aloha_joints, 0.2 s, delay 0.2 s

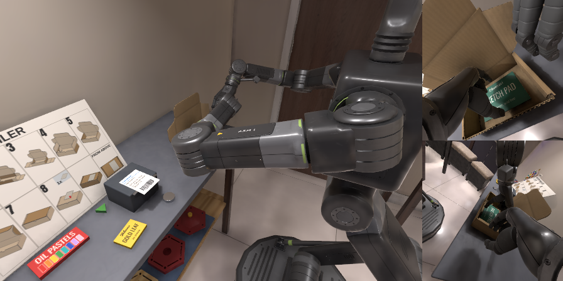R joints 54 48 -48 89 103 -77 -60, 472 -196 898, 0 14 -99, 2 99 14, 29, tips 15 25 124, 21 69 125, 4 69 125, -13 70 122, -27 72 109. L joints 73 12 -89 94 34 -84 85, 491 -43 841, 0 0 -100, -100 0 0, 52, tips 15 -1 125, 15 -93 125, 6 -43 74, -10 -40 65, -21 -39 59. Torso joints 285. Base. Camera 97 631 1364, 40 -74 -55, -88 -48 1
[1.274, 0.206, -1.562, 1.647, 0.589, -1.466, 1.492, 0.54, 0.015, -0.001, 0.125, 0.015, -0.093, 0.125, 0.006, -0.043, 0.074, -0.010, -0.040, 0.065, -0.021, -0.039, 0.059, 0.949, 0.834, -0.831, 1.552, 1.803, -1.345, -1.055, 0.31, 0.015, 0.025, 0.124, 0.021, 0.069, 0.125, 0.004, 0.069, 0.125, -0.013, 0.070, 0.122, -0.027, 0.072, 0.109, 0.285, 0.000, 0.000, 0.000]

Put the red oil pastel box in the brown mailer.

[1.348, 0.362, -1.490, 1.866, 0.684, -1.565, 1.470, 0.40, 0.015, -0.013, 0.125, 0.015, -0.081, 0.125, 0.006, -0.044, 0.072, -0.010, -0.040, 0.065, -0.021, -0.039, 0.059, 0.951, 0.834, -0.831, 1.554, 1.803, -1.346, -1.052, 0.30, 0.015, 0.025, 0.124, 0.021, 0.069, 0.125, 0.004, 0.069, 0.125, -0.013, 0.070, 0.122, -0.027, 0.072, 0.109, 0.285, 0.000, 0.000, 0.000]
